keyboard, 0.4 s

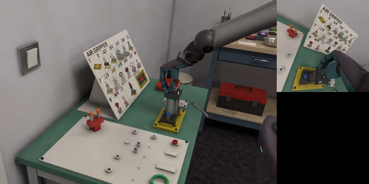R 141 439 903, 0 100 0, -76 1 65, 0, tips 16 39 124, 24 54 125, 6 53 125, -10 40 59, -21 40 53. Base. Camera 588, 3 46 89, 100 -6 0

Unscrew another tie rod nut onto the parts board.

> q18 ring -1 2 -3 little 0 1 -2
